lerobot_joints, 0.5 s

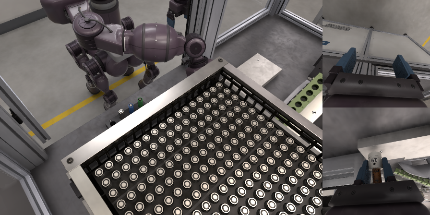R joints 91 34 -66 66 -128 68 -124, 856 -57 80, 50 1 -87, 0 100 1, 31. L joints 71 52 -50 128 74 -103 83, 516 120 109, 0 0 -100, 0 100 0, 94. Torso joints 158. Camera 1160 -542 744, -43 37 -82, 64 77 2
{"right_j1.pos": 91.3, "right_j2.pos": 33.6, "right_j3.pos": -66.0, "right_j4.pos": 66.4, "right_j5.pos": -128.2, "right_j6.pos": 67.6, "right_j7.pos": -123.6, "right_grip.pos": 33, "left_j1.pos": 70.8, "left_j2.pos": 52.2, "left_j3.pos": -49.9, "left_j4.pos": 127.5, "left_j5.pos": 73.8, "left_j6.pos": -103.4, "left_j7.pos": 83.2, "left_grip.pos": 100, "t1.pos": 157.6}

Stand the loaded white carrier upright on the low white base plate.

{"right_j1.pos": 95.3, "right_j2.pos": 23.9, "right_j3.pos": -66.1, "right_j4.pos": 47.3, "right_j5.pos": -125.9, "right_j6.pos": 62.5, "right_j7.pos": -131.4, "right_grip.pos": 0, "left_j1.pos": 70.8, "left_j2.pos": 52.2, "left_j3.pos": -49.9, "left_j4.pos": 127.5, "left_j5.pos": 73.8, "left_j6.pos": -103.4, "left_j7.pos": 83.2, "left_grip.pos": 100, "t1.pos": 157.7}
